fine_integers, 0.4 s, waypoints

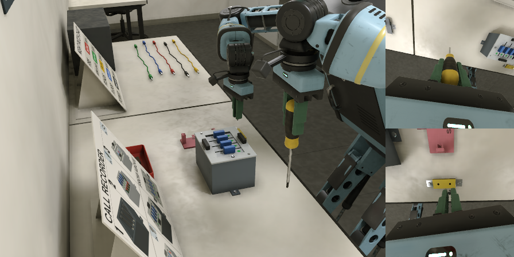R 358 -210 72, 1 0 -100, 21 -98 0, 8. L 435 313 312, -1 0 -100, 1 -100 0, 29. Base. Camera 794 965 702, -20 -85 -48, -97 25 -4
35803,-20972,7236,-31229,-3244,-109,800,43549,31283,31226,31411,159,-85,2875,0,0,0

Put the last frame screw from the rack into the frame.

36396,-20373,15084,-31236,-3238,62,558,43543,31281,31252,31412,159,-82,0,6,-3,0
